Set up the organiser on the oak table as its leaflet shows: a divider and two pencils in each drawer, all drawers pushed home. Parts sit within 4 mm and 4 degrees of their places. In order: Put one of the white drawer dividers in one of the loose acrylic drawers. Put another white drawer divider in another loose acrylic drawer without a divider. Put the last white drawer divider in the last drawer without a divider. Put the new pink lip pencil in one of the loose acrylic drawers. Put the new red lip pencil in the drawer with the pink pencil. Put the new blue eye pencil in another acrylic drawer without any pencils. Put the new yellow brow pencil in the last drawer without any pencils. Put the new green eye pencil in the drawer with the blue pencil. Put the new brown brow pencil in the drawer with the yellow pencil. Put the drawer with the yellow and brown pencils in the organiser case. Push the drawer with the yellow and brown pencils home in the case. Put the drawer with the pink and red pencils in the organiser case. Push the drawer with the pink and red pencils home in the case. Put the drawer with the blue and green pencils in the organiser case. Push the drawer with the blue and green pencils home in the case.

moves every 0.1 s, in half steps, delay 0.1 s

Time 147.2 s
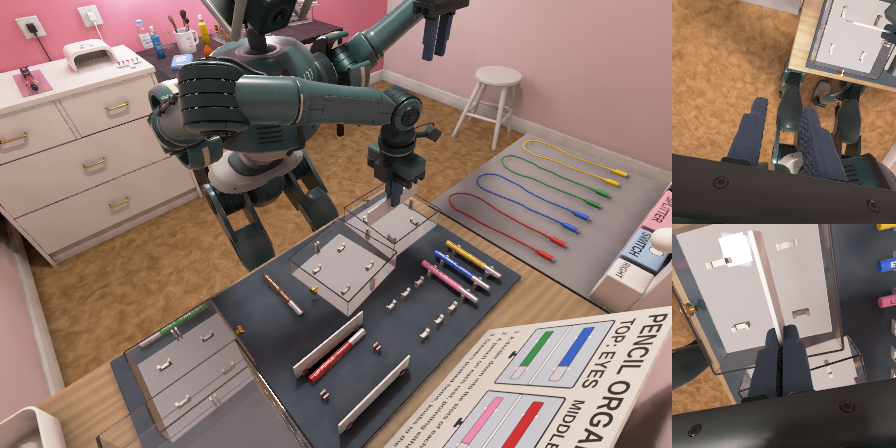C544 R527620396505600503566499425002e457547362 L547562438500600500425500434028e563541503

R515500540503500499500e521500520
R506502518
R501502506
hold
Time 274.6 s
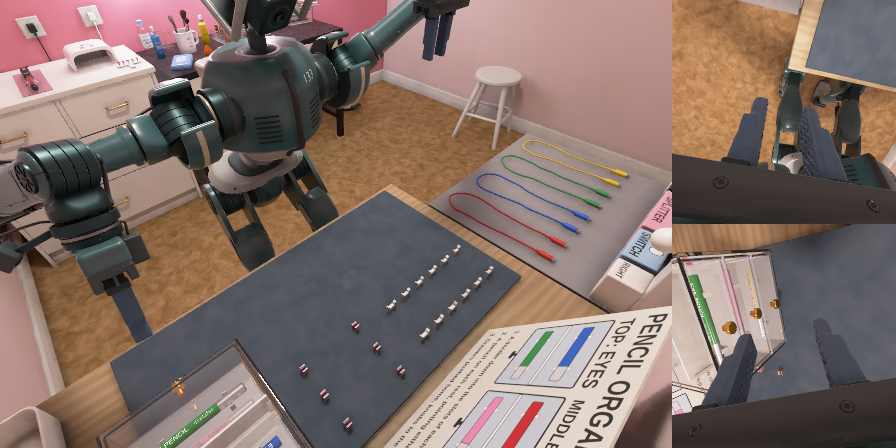C544 R430600309519589459436543564050e358583360 L547561438500600500425500434028e563541503

done
